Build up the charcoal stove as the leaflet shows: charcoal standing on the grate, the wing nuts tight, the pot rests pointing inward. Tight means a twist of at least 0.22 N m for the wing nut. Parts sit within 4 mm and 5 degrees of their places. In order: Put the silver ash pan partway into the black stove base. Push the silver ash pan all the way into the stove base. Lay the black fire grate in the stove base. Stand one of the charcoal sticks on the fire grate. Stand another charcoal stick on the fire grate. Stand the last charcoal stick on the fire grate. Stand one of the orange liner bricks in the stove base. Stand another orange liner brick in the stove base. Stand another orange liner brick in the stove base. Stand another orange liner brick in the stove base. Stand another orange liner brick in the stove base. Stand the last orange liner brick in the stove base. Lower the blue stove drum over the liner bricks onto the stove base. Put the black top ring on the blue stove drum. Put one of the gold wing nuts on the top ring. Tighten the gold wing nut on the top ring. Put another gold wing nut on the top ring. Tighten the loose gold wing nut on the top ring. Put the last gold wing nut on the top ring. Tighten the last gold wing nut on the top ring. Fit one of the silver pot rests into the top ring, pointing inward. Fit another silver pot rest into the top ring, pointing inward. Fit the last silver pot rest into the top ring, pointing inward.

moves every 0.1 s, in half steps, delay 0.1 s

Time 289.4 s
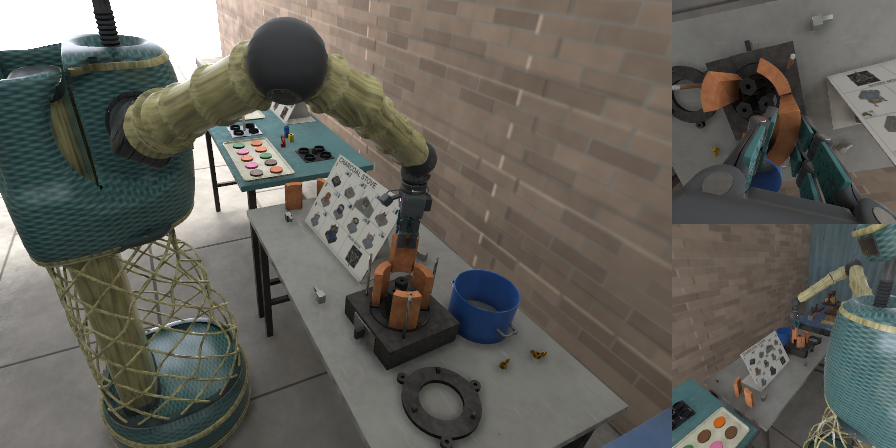C532 R552654482500600500502500600027e486527409

R496560498e524526510
R498546502
R500530502
R500516502
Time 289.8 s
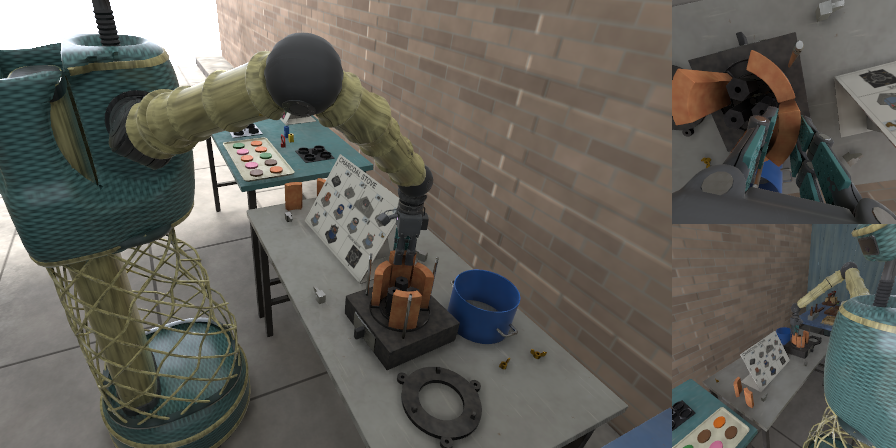C532 R552666482500600500502500600027e490531412

R498506502
hold
R498498502
hold
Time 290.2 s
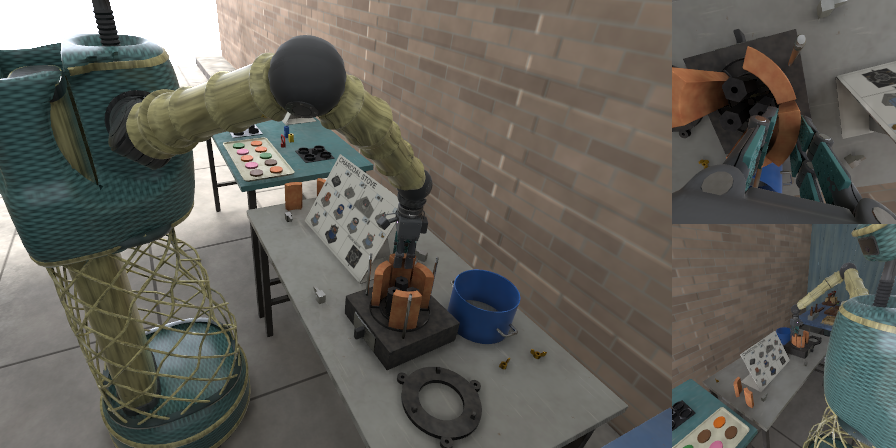C532 R552667482500600501502499600027e491532412

hold
R498496500
hold
hold
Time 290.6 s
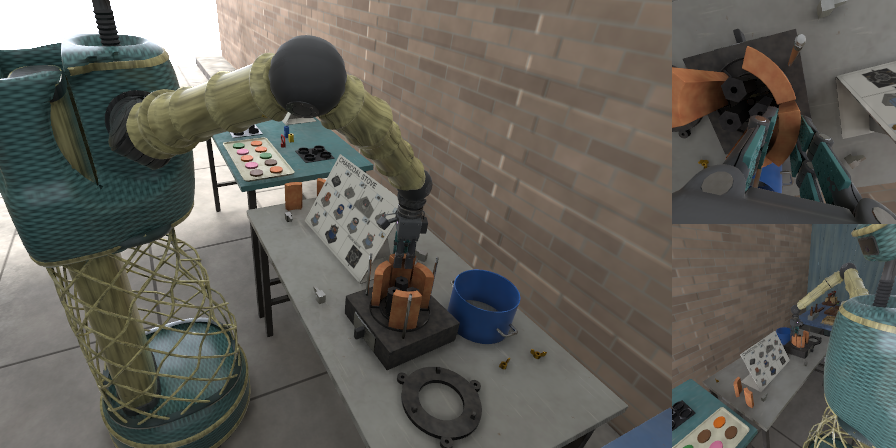C532 R552667482500600501502499600027e491532412

R498504500
R498510500500498498500
R498512500
R498510500
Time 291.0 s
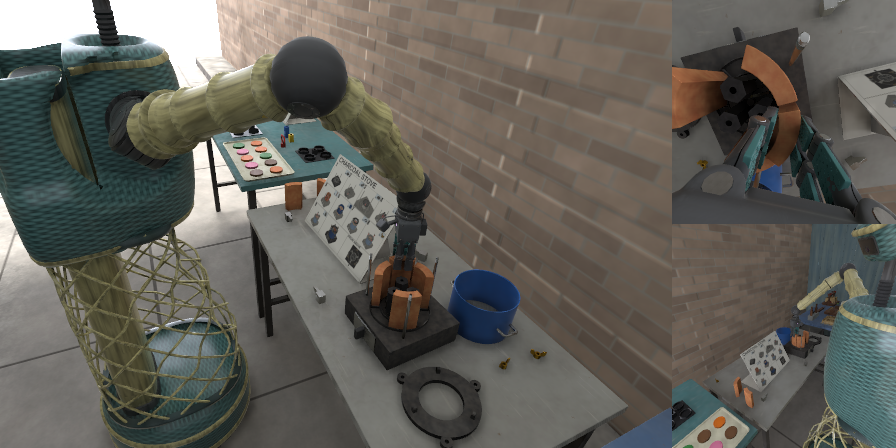C532 R552669481501600501501499600027e492532413

R498508502
R500504502
R500502500
hold
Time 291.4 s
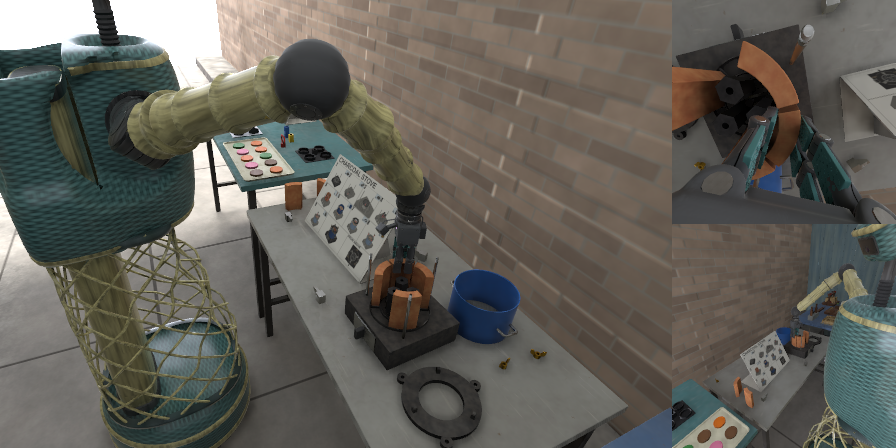C532 R552671481501600501501499600027e493533414

hold
R498498502
hold
hold
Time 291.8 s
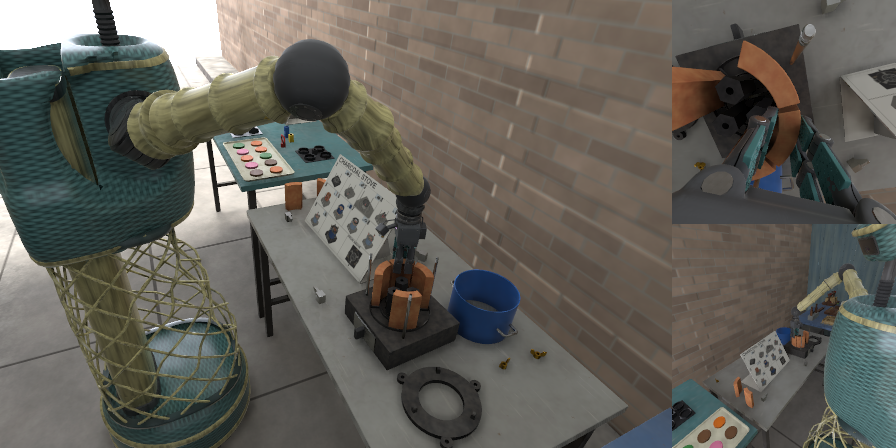C532 R552671481501600501501499600027e493533414

R498500502500500500515
R498500500500500500509
hold
hold
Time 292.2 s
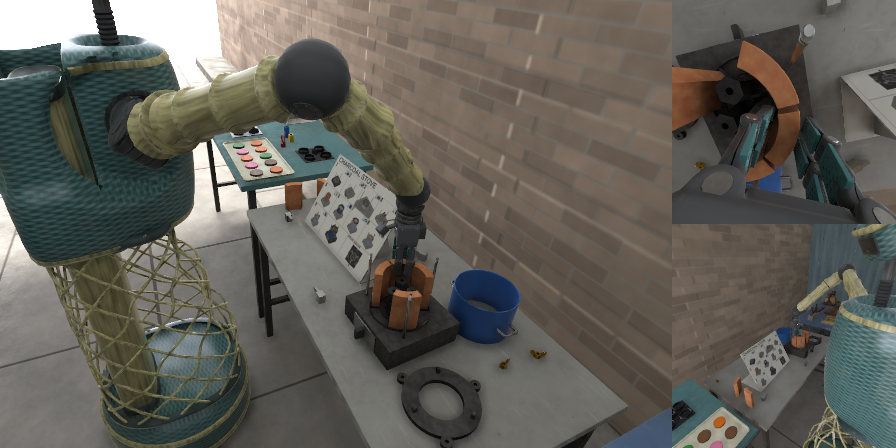C532 R552671481501600500501500600036e493533414

hold
hold
R500480502
R500456502e480488482
R498430506e472478478
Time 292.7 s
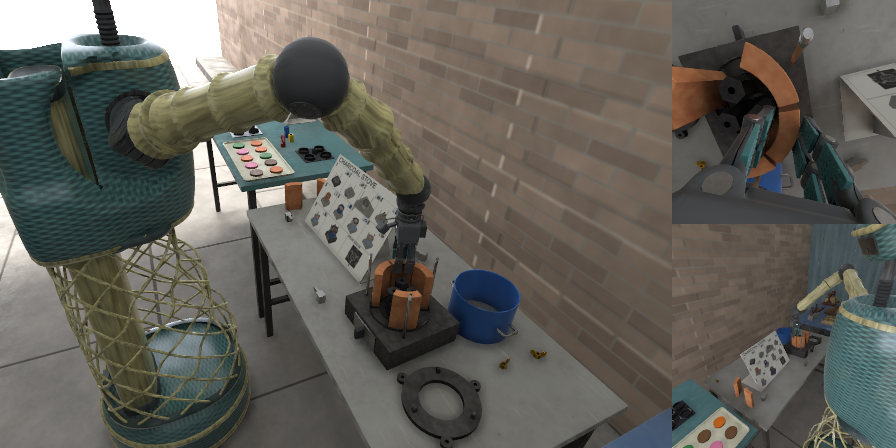C532 R552669481501600500501500600036e492532413

R494414514500502500515e470466484
R483410542500506500500
R471418574500510502500
R463434595498512502500
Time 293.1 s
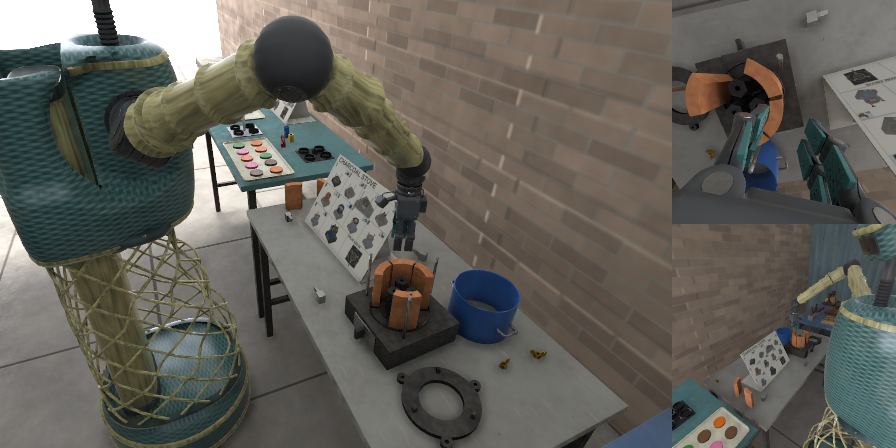C532 R549651488501600501504499600052e486525411

R459452605498512500500e511450570
R454460611500512500500
R454466611502514502500
R456468615502514502500
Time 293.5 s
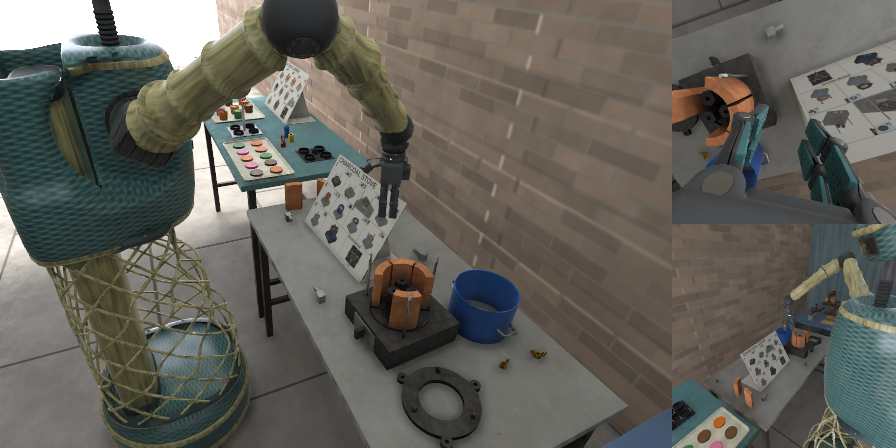C532 R539639513501600500516500599051e488510431

R456474619500514500500e515464594
R454482621500514500500e515470598
R454492617502514500500
R454498615502514502500
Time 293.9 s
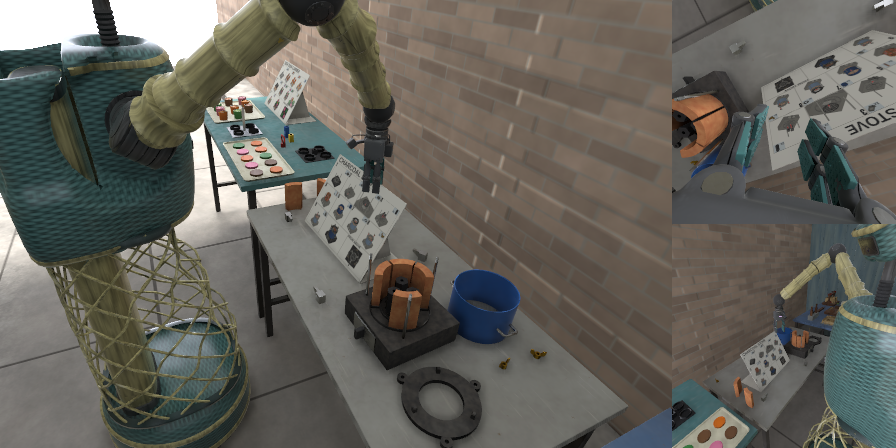C532 R529635539501600499526500597051e491502453

R454498617502514502500
R456500617502514500500
R456500619502514500500e502492608
R454500619502514500500e499496604
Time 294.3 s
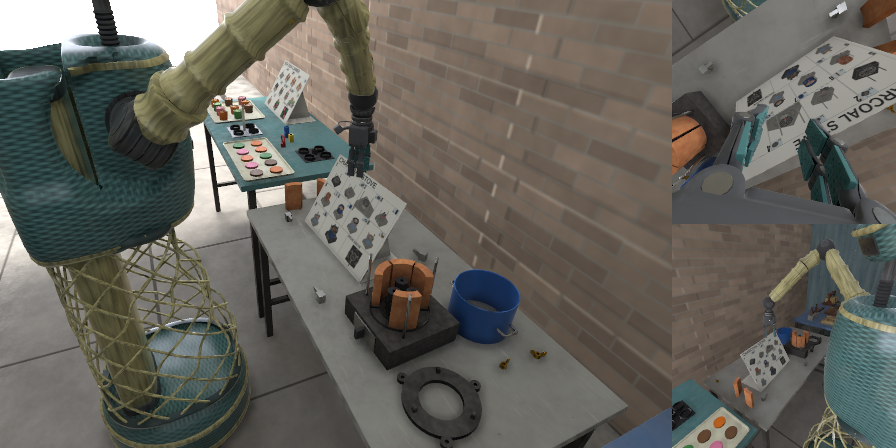C532 R521635561501600499535500594051e491499472

R454500617502514500500
R454500617502514500500
R452500619502514500500
R454500619502514500500
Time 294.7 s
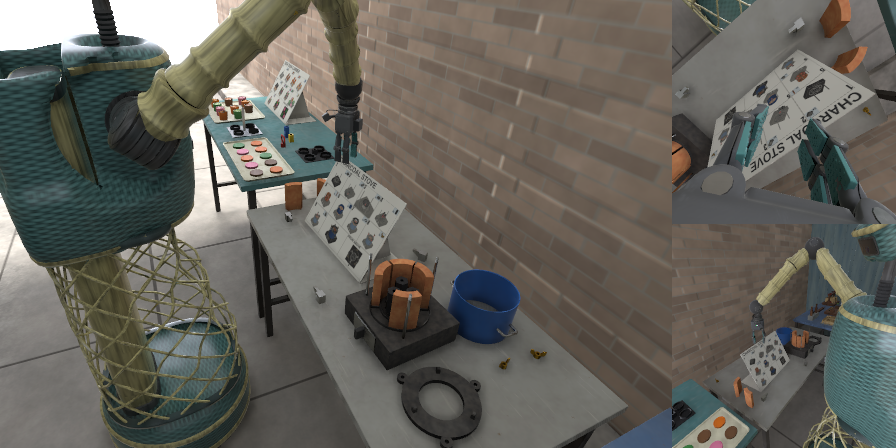C532 R509635590501600500546500589051e488498503

R456498617502514500500
R454500617502514500500e481516596
R454502615502514500500
R456512613502514500500
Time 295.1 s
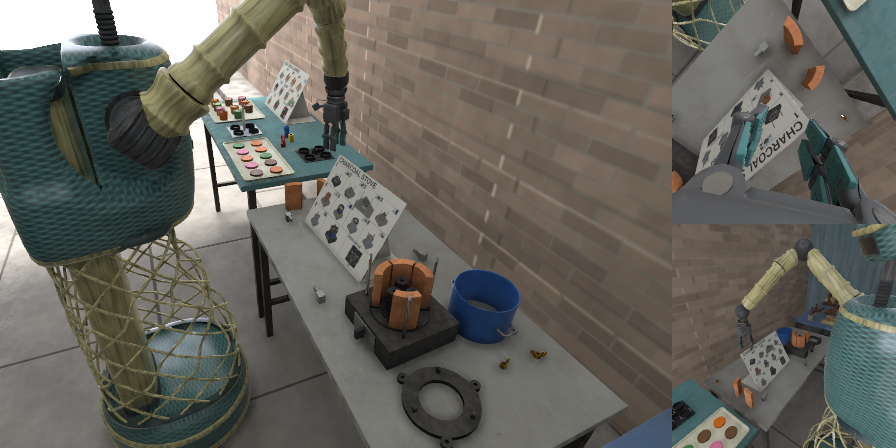C532 R501635613500600500554500584051e485500519

R458530607502512500500
R469564584502510500500
R481596556502506500500
R494608526
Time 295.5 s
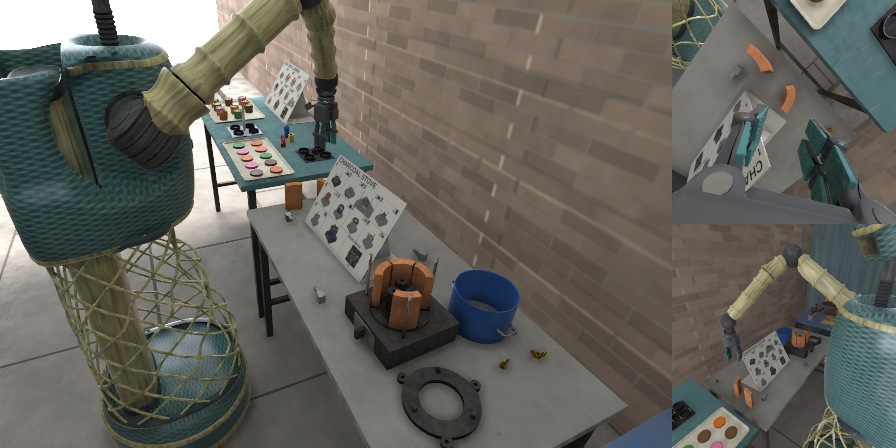C532 R492645633500600500561500579051e480507541

R500602506
R502584498
R502566498
R504544498
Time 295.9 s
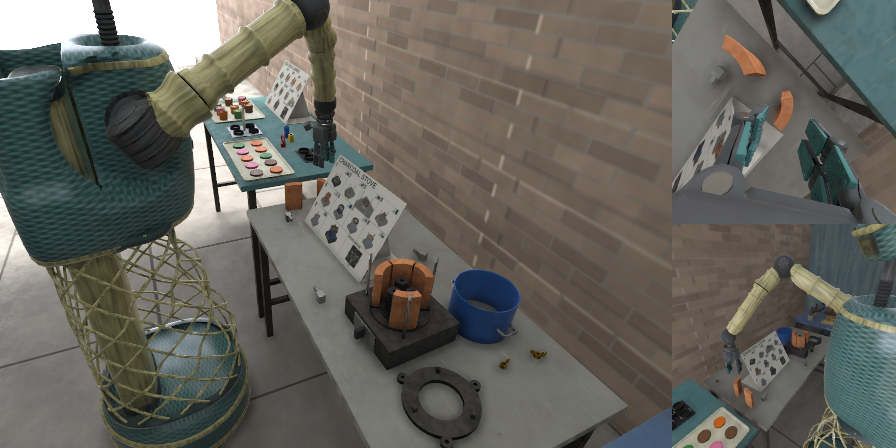C532 R492666636500600500562500579051e481520552

R502528498
R502512500
R500506500
R500502498500502500500
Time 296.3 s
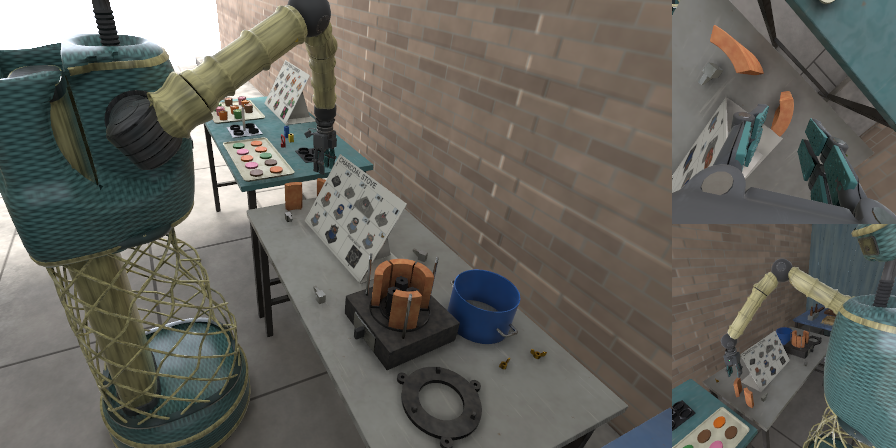C532 R492671636500600500561500579051e482525555

hold
hold
hold
R500514500e506514504
R500532500498502500500e506524510
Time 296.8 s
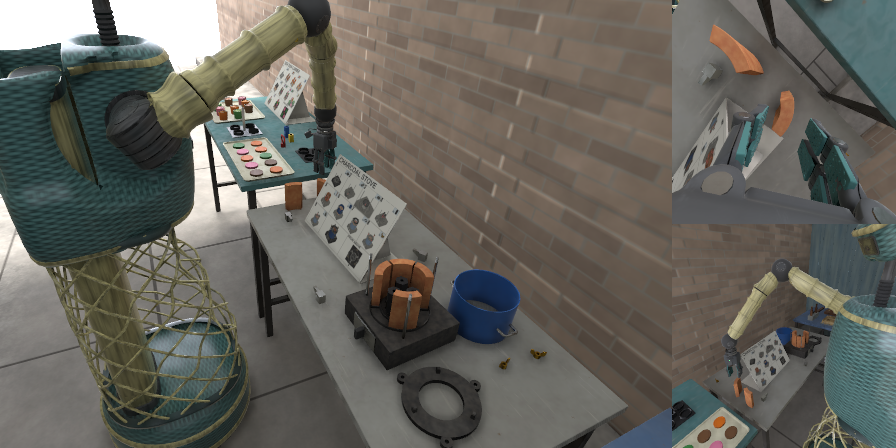C532 R492671635500600500562500578051e482525555

R500548500e504532520
R500554500e502536524
R500554500e504536520
R500546500e502532518
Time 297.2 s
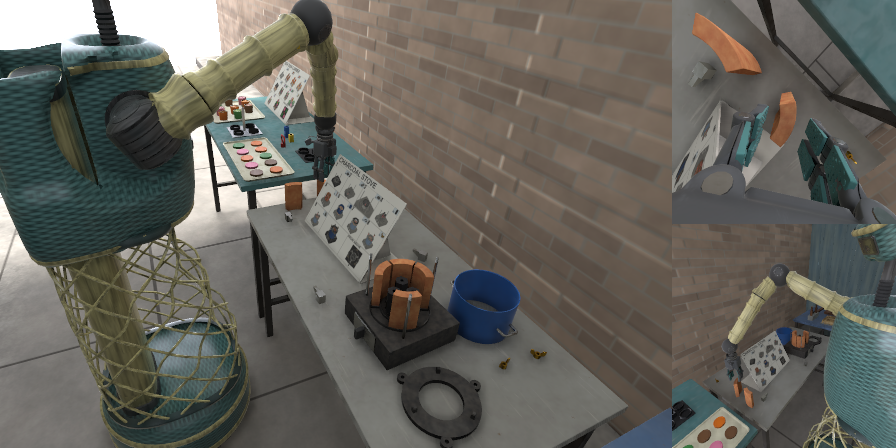C532 R493682635500600499563501578051e484533559

R500534500e502522512
R500520500e500514508
R500508500e500506504
Re500502502
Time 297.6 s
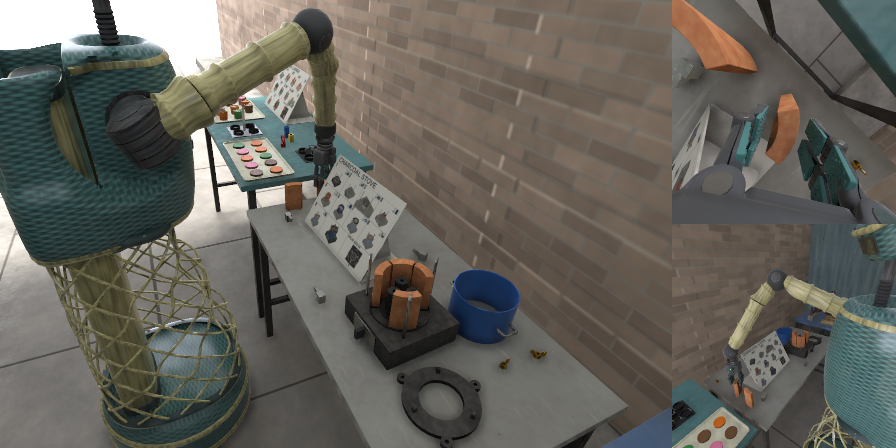C532 R493689635500600499563500578051e484537561

R500500500
R500500500500500500463
hold
hold
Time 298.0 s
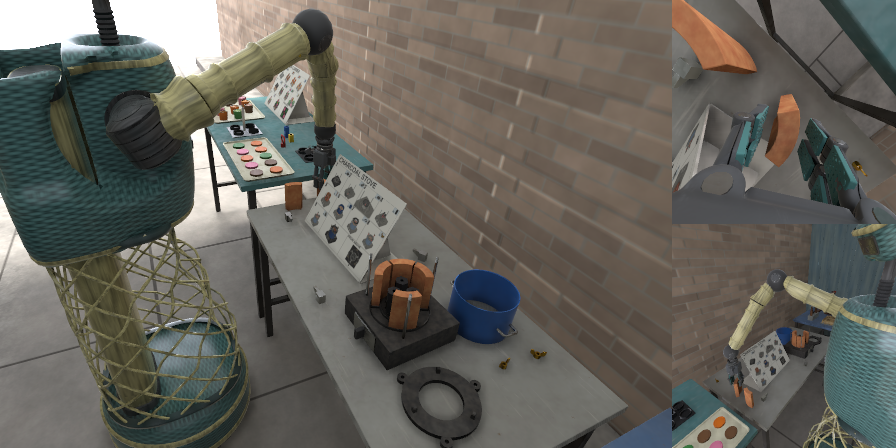C532 R493689635500600500563500578048e484537561

hold
hold
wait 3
R502500498
hold
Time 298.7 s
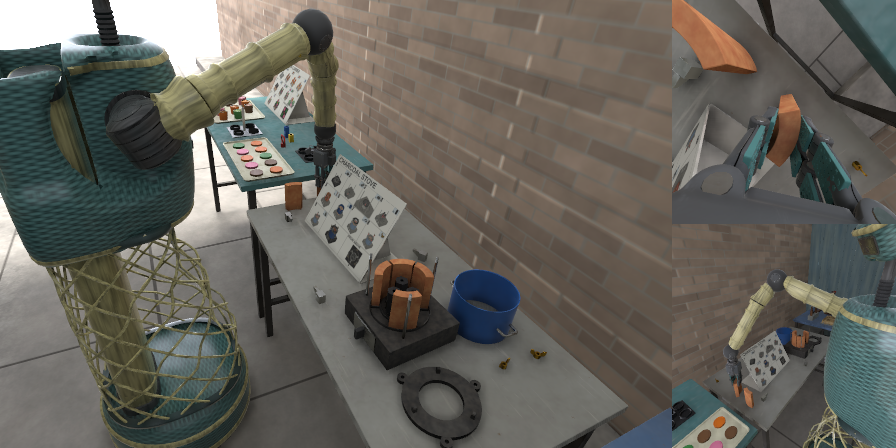C532 R493689635500600500563500578027e484537561

hold
hold
R500480500
R500458498
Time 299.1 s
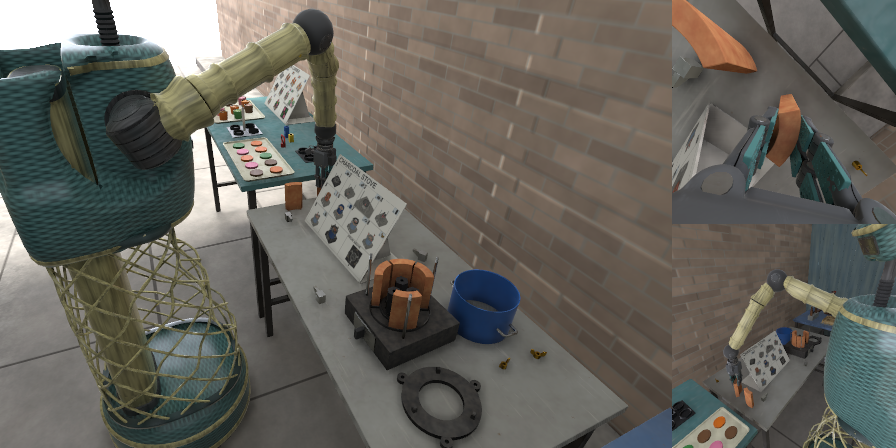C532 R493689635500600500563500578027e484537561

R500430500
R498408500
R500388502
R500376500e491428450
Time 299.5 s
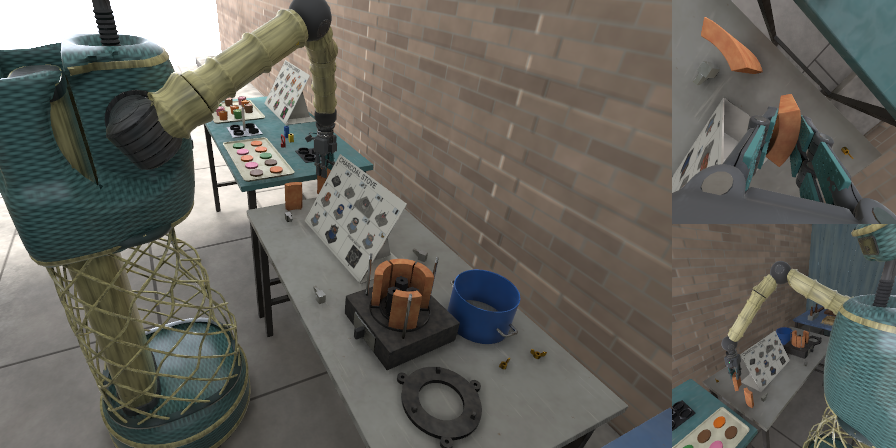C532 R493669635500600500563500578027e482523554

R498372498e489428446
R500374494500502500500e485430448
R504374484500504500500e485430442
R508376472500506500500e487430432
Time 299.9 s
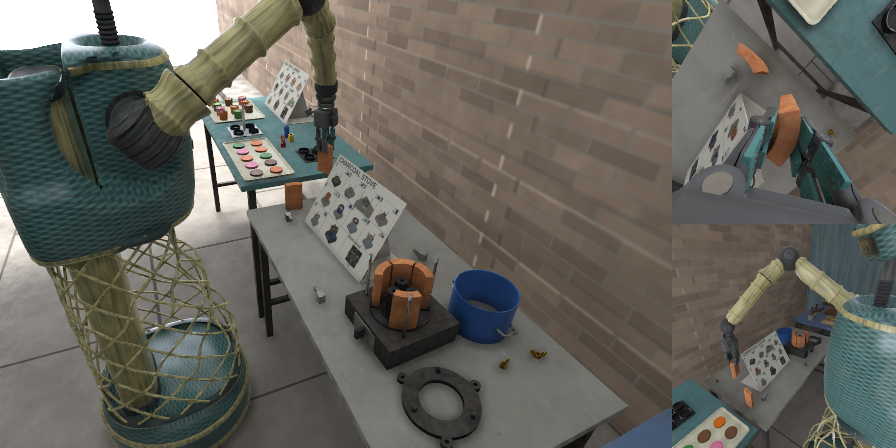C532 R493645634500600500564500577027e479511545

R517380458500510500500
R521390446500512500500
R531422424500516500500
R539456405498522502500
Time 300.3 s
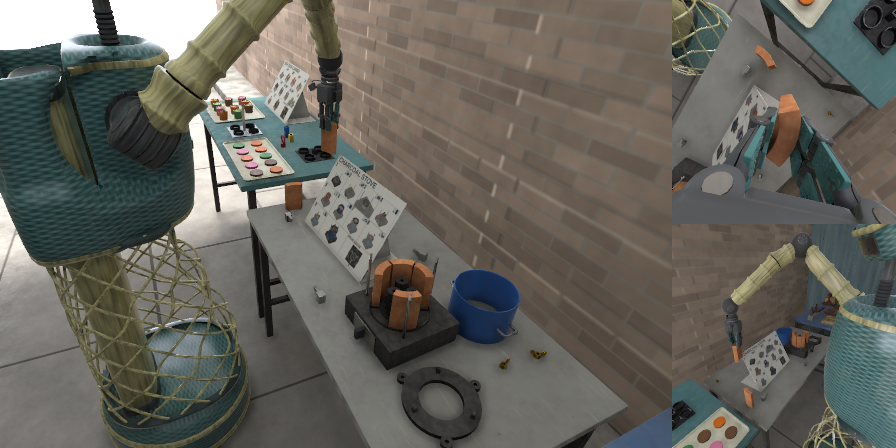C532 R497621624501600500569499572027e476496529

R546486391498526502500
R550504385500528500500
R548512383500528500500e507482422
R546510385498526500500e507486424
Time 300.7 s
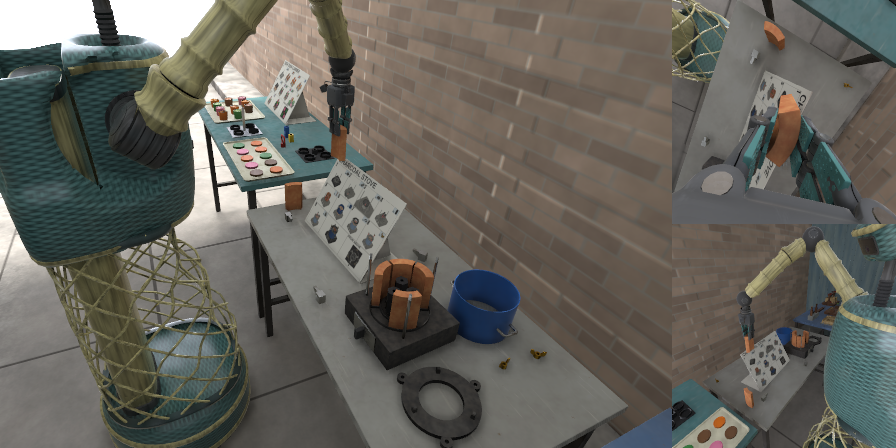C532 R508620597500600500584500555027e477488507

R546512385498526500500e503488428
R548512387500526500500e501490430
R548510385498528500500e501490428
R546508385498526498500
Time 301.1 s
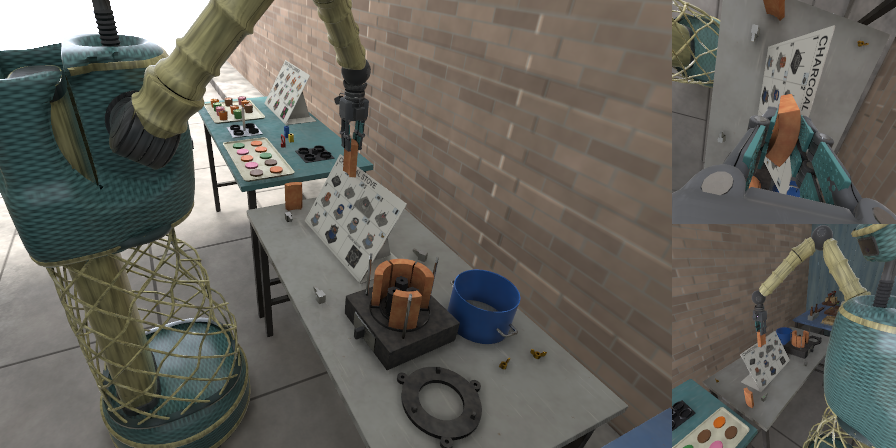C532 R518622574500600500592500539027e478486495

R546508383498526498500
R546510385498526500500
R548510387500526500500
R548512387500528500500
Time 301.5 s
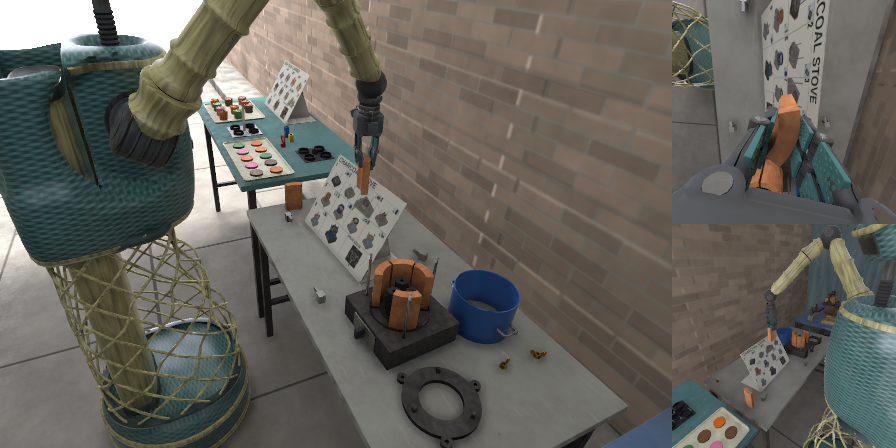C532 R528625549500600500598500520027e478485479

R546512385498528500500
R544510387498526498500e499508438
R546510387498526498500e499510436
R548512383498526500500
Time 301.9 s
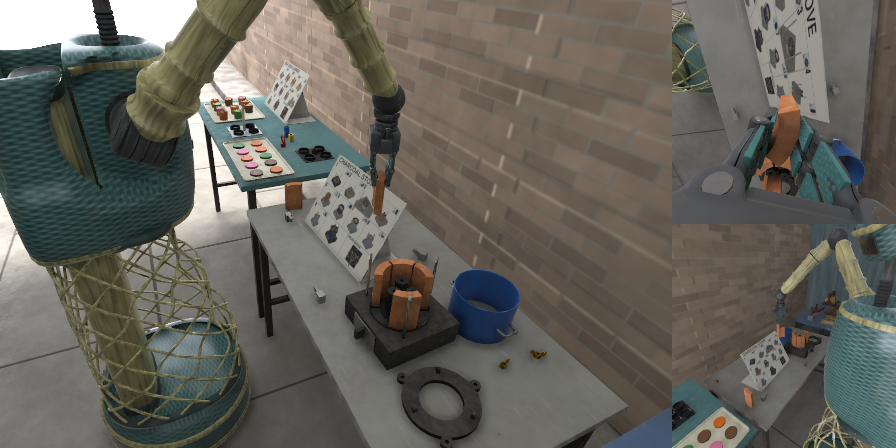C532 R539629521500600500600500497027e477487460

R550512383500526500500
R548514385500528500500
R548512387498528498500
R548510387498526498500
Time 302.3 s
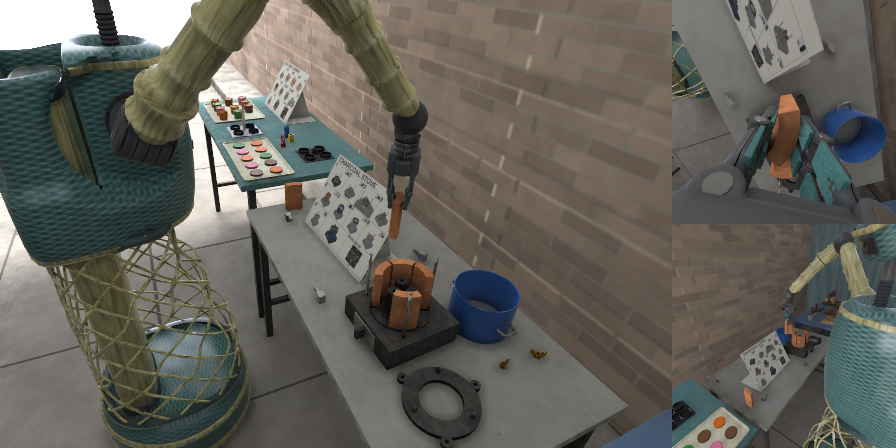C532 R549632498500600501598501479027e478490450

R548508387498526498500
R546510389498526500500e503524450
R543510397498524500500
R539510409498522500500
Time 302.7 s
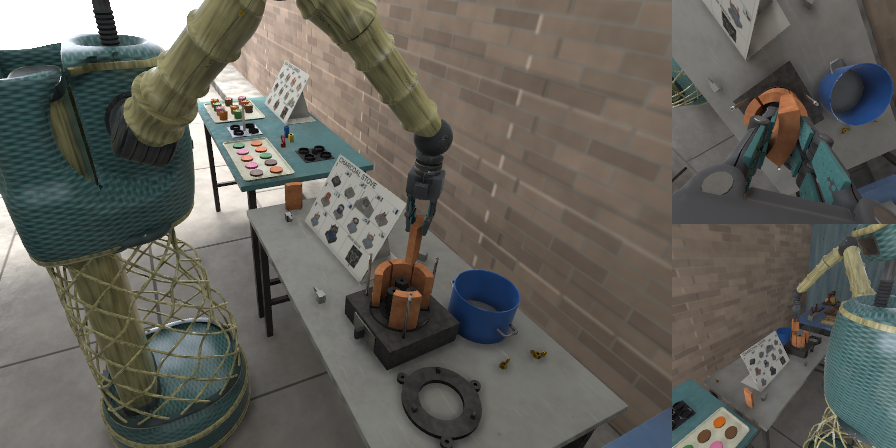C532 R559635473500600500592500460027e478494439

R533510426498518498500
R523512446498512498500
R513512464500508498500
R506512480500506500500
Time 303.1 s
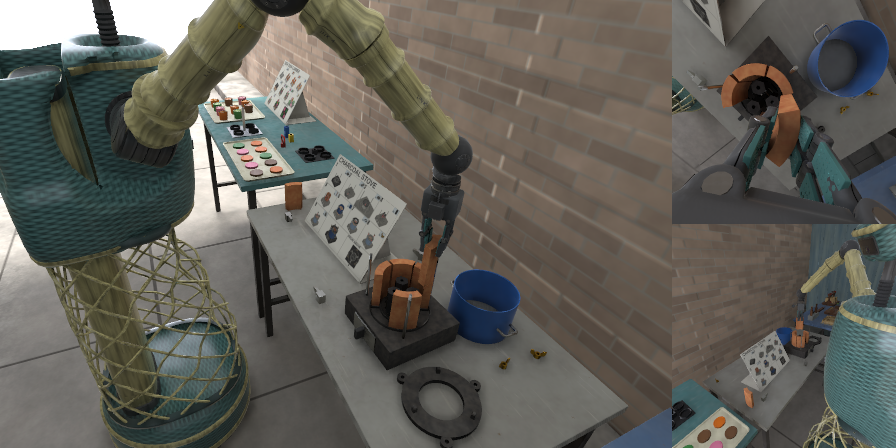C532 R565638458500600500586500450027e479499432

R502508492
R502500502
hold
hold
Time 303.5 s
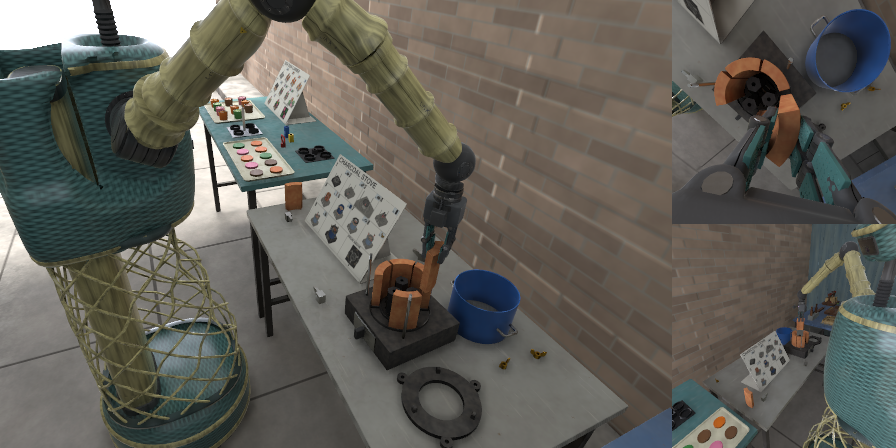C532 R566640456500600500585500448027e481501432

hold
hold
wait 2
R496496502
R496496502
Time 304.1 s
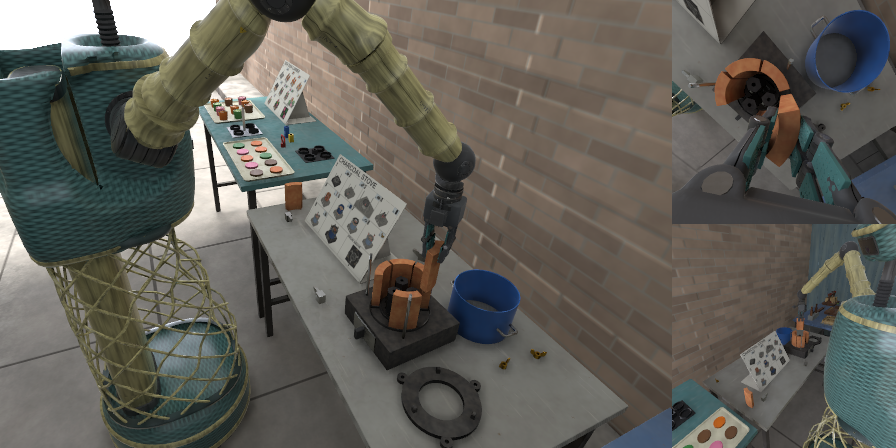C532 R566640456500600500585500448027e481501432

hold
R498494502
hold
R498496502
R498506502
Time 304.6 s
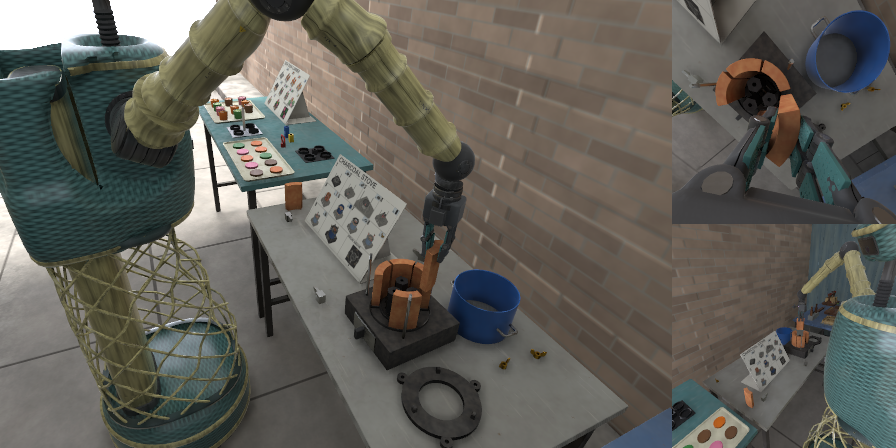C532 R566640456500600500585500448027e480501432

R498520502
R498538502500502498500
R500556500e528530502
R500566500e534538500
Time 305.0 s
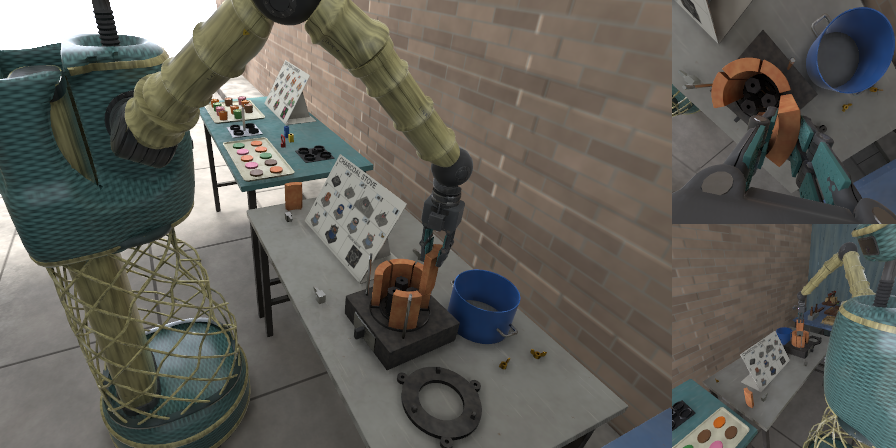C532 R566647457501600500585499447027e485505433

R498568500
R498562502
R496550502
R496534502
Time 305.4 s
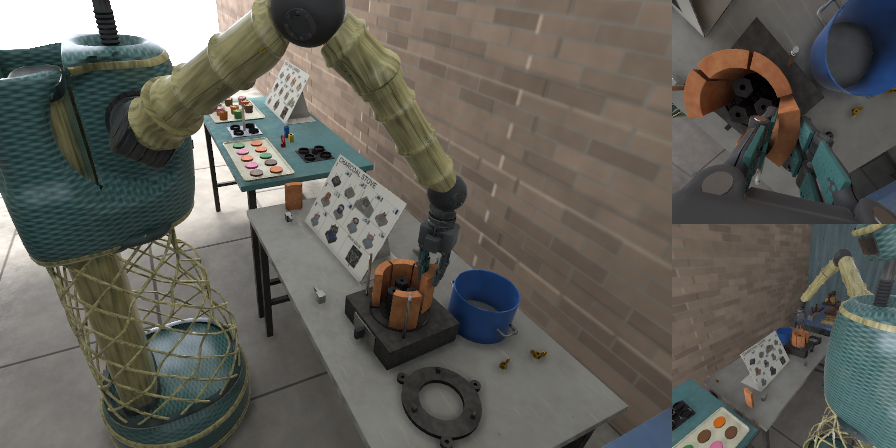C532 R566662457501600500585499447027e492512434

R498520502
R498510502
R498504500
hold
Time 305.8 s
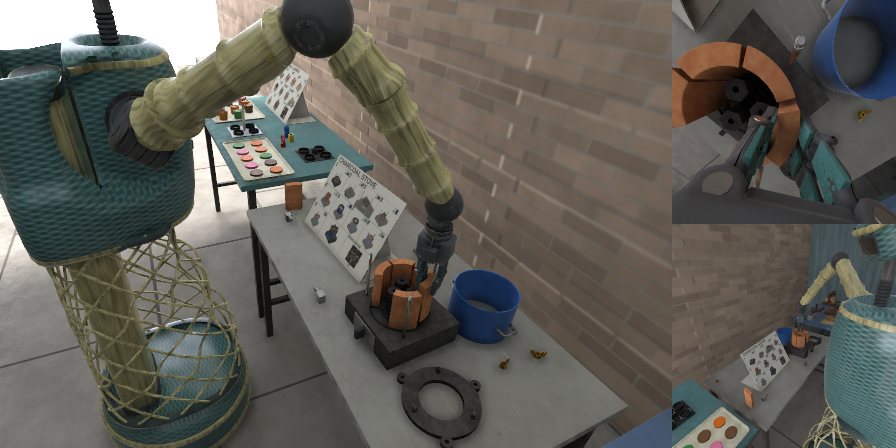C532 R566666457501600500585499447027e493514435

hold
hold
R498496502
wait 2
R498504500
R498512500500500502500
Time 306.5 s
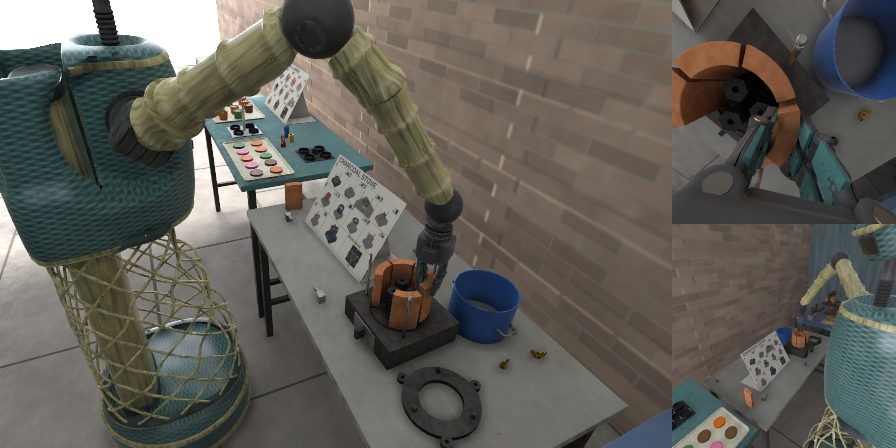C532 R566667457501600500585499447027e494515435

R500514500
R500512500
R498508502
R498504502
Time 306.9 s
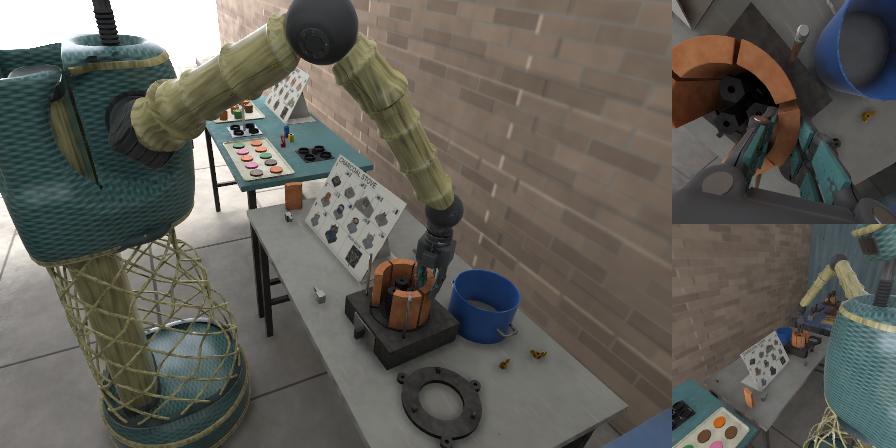C532 R566670456500600500585500447027e495517435

R498500502
hold
hold
hold
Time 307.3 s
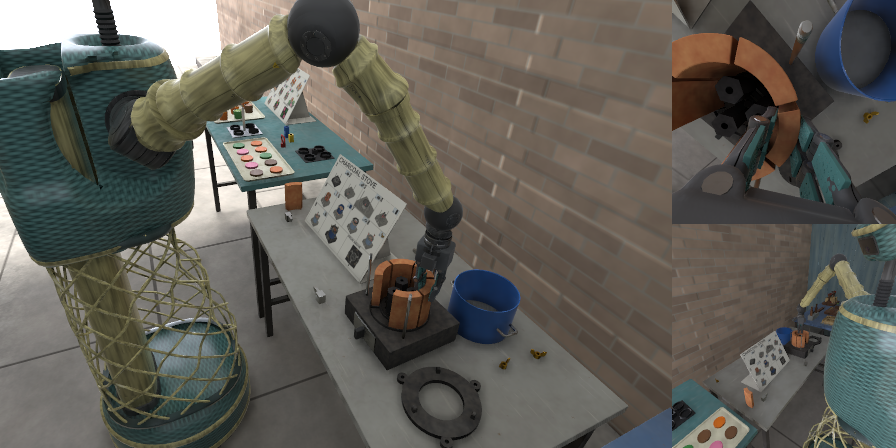C532 R566671456500600500585500447027e496518435

hold
R498500502500498500514
R498500502500498500509
R500498500
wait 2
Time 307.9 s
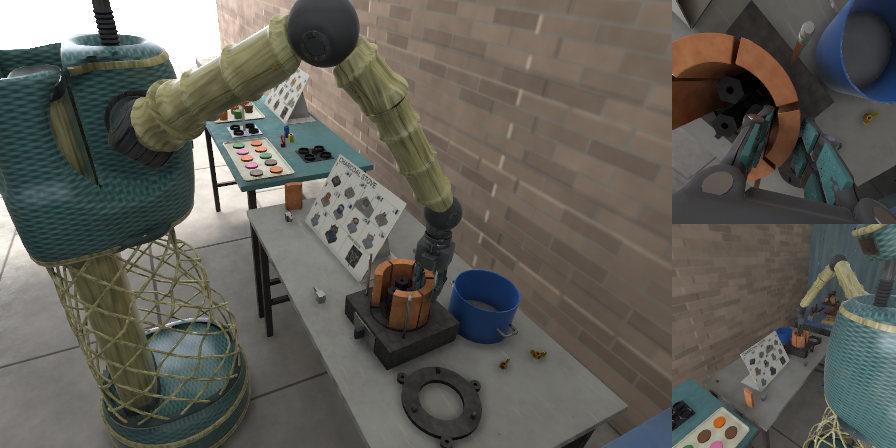C532 R566671456500600500585500448036e496518435

hold
R498480502
R498458502
R496434506
